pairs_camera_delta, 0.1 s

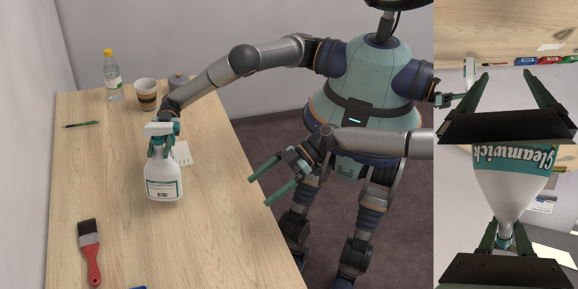R -158 23 1126, -9 65 -75, 100 6 -7, 31. L 115 120 1108, -78 62 8, 40 60 -69, 80. Camera 969, 0 -76 -65

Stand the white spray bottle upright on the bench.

R: position x=-30 y=-32 z=+33 rotation rx=+0.0 ry=+6.1 rz=+5.2 grip=-31 | L: position x=+1 y=+0 z=+0 rotation rx=-0.1 ry=+0.1 rz=-0.1
